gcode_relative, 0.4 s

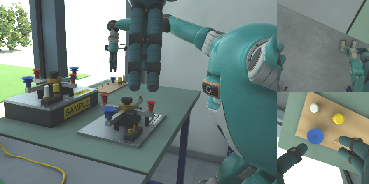R 579 -534 919, 0 1 -100, -10 99 1, 53, tips 0 -36 145, 12 35 146, -12 35 147. L 392 465 1088, 0 0 -100, 0 -100 0, 126, tips 0 75 145, 12 -74 147, -12 -74 147. Base. Camera 390 826 1150, 3 -96 -26, -100 -4 3

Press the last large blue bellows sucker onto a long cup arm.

T1 G91 G1 X0.4 Y-14.0 Z-21.7 A0.0 B-0.2 C-0.8 S53.5
